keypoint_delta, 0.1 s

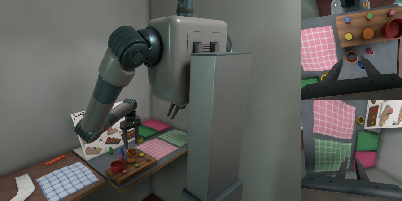R 135 490 1366, -31 90 31, -61 -44 66, 28. L -130 585 1119, 0 100 0, -71 0 -71, 72. Base. Camera 658, 0 26 97, 100 2 0

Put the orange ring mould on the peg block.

R500500500 L500506500 B500500500
